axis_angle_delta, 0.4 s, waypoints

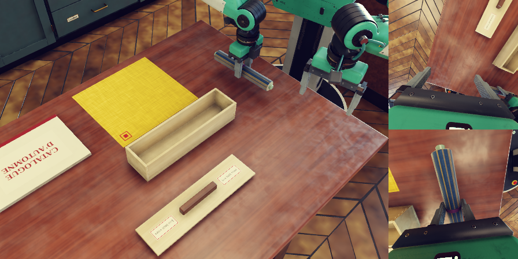R 472 -37 52, 1 0 -100, -99 16 -1, 38. L 637 273 238, 0 0 -100, 0 -100 0, 110. Camera 1382 396 922, -53 -36 -76, -57 82 1

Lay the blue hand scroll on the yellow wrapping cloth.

right position: 6.3 -14.9 1.4; rotation: 0.02 -0.15 -0.99 1.5; gripper: 3.3
left position: 0.0 -0.1 0.0; rotation: 0.09 0.97 0.21 0.1
